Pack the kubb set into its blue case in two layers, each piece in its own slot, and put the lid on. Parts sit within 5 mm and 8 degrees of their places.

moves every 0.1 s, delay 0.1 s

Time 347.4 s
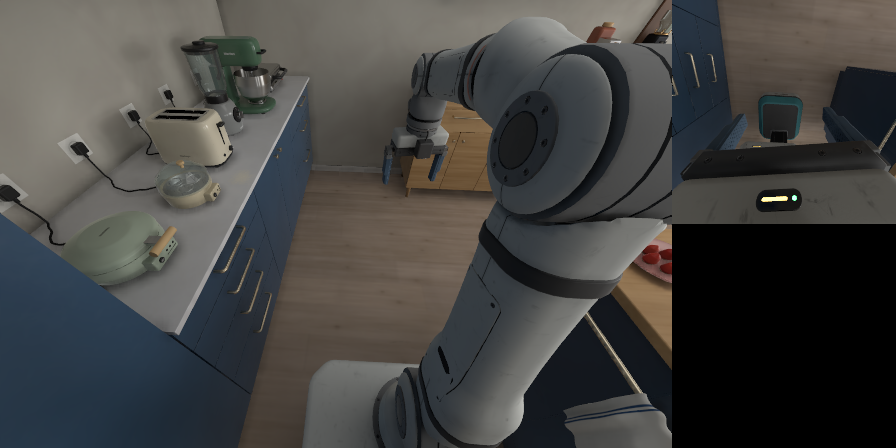C545 R544588380500600501599500512110e541516285 E503546

B555498490
B556498490
B557498489
B557498489
B557498490
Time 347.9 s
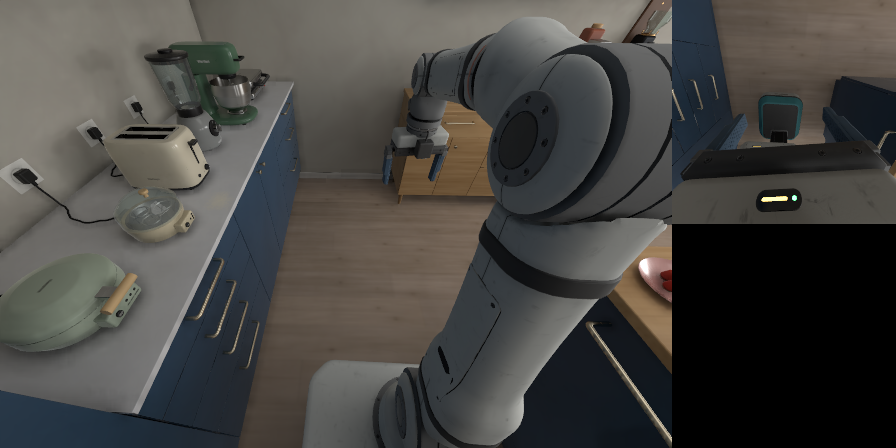C545 R544588380500600501599500512110e541516285 E503546

B558497490
B558497490
B557497490
B556497491
B556497491
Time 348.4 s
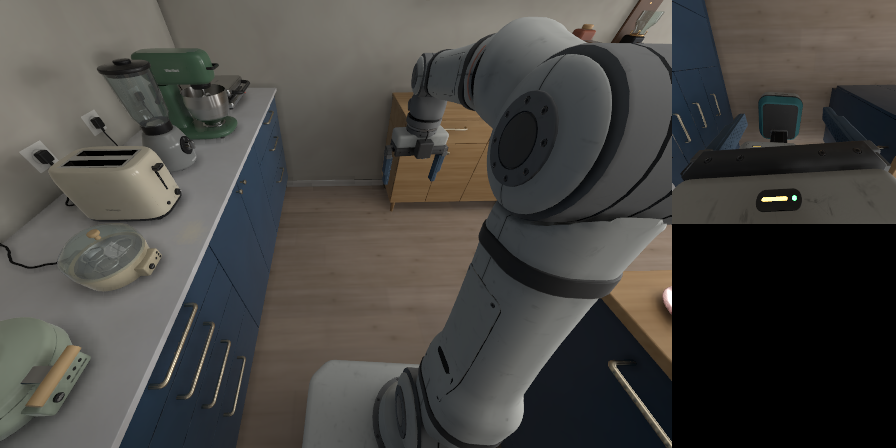C545 R544588380500600501599500512110e541516285 E503546

B556497491
B555497492
B553497492
B552497493
B551496493
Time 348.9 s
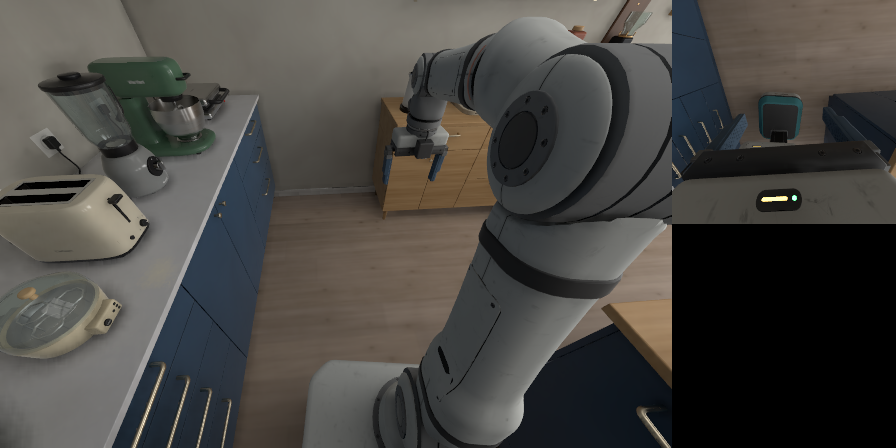C545 R544588380500600501599500512110e541516285 E503546

B550496494
B549497495
B547496497
B545496496
B543496498
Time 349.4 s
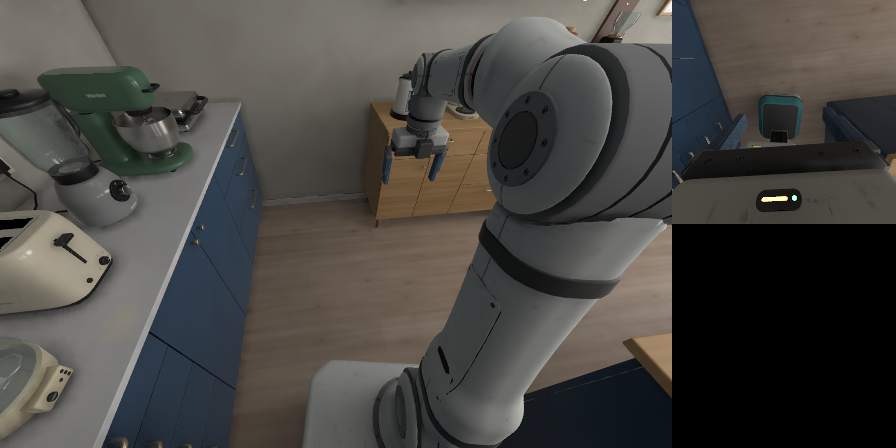C545 R544588380500600501599500512110e541516286 E503546

B541496499
B539496500
B537496501
B535496501
B533496502
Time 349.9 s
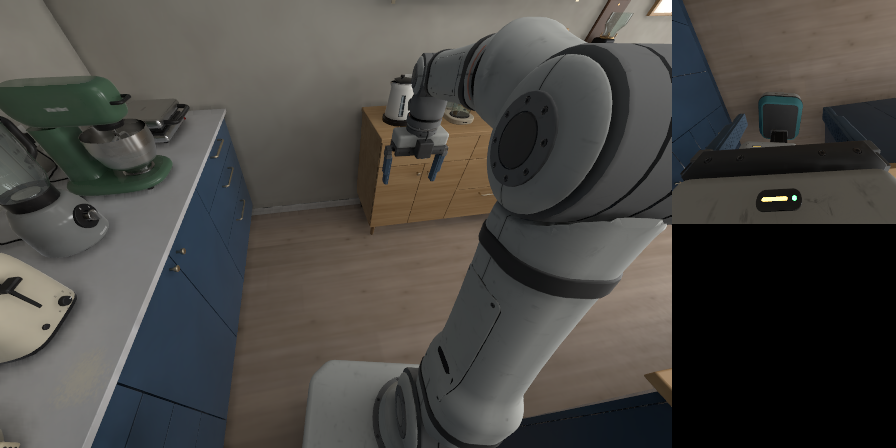C545 R544588380500600501599500512110e541516286 E503546

B530496503
B527496504
B524496504
B522496504
B519496504
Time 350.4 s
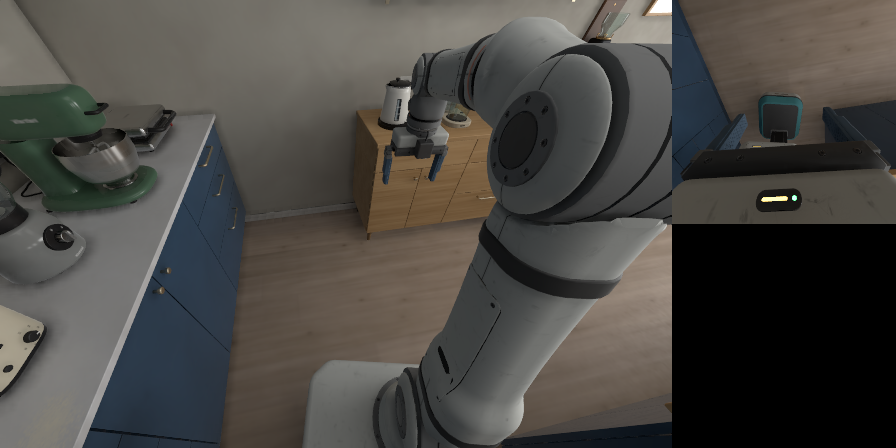C545 R544588380500600500599500512110e541516287 E503546

B516496504
B514496503
B511496502
B508496502
hold
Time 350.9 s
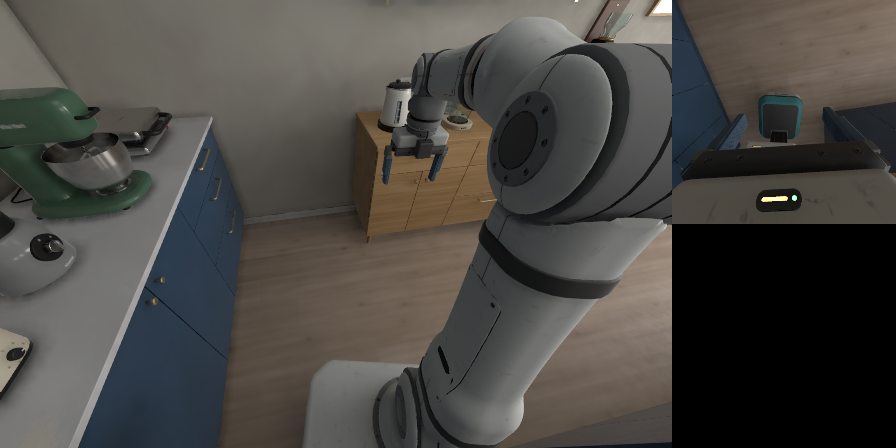C545 R544588380500600500599500512110e541516287 E503546

B503496501
B504496499
B507496495
B510496489
B514495483
